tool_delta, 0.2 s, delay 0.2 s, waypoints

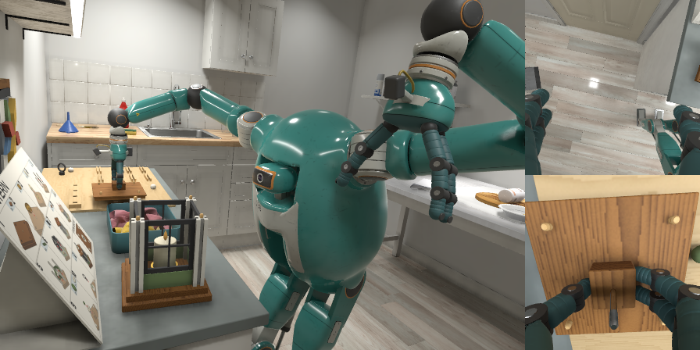R -488 379 1247, 0 100 0, -45 0 89, 38, tips 0 -27 145, 12 28 146, -12 28 146. L 178 113 452, -24 95 -18, -60 0 80, 126, tips 0 75 145, 12 -74 147, -12 -74 147. Base. Camera 451, 2 23 97, 100 -10 0

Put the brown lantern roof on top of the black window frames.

R497465473499501500485t500525490i500480494m500480494 L500500500499500500500 B500500500
